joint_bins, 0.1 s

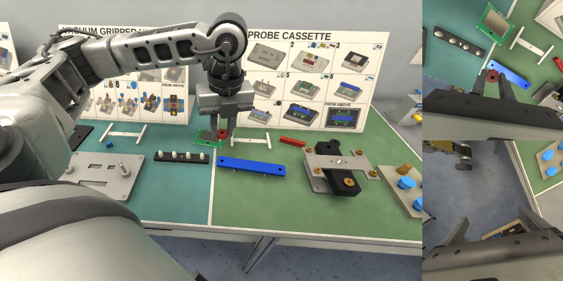R joints -6 122 7 114 -60 78 -79, 351 -369 206, 0 0 -100, 97 24 0, 110. L joints 80 56 -73 118 -91 100 107, 383 220 123, 0 0 -100, 71 -70 0, 27. Torso joints 404. Base. Head 36 46. Camera 105 48 429, 56 41 -72, 59 -80 0

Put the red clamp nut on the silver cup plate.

128 128 128 128 128 128 128 255 130 106 125 112 125 131 150 1 128 128 128 128 128 128
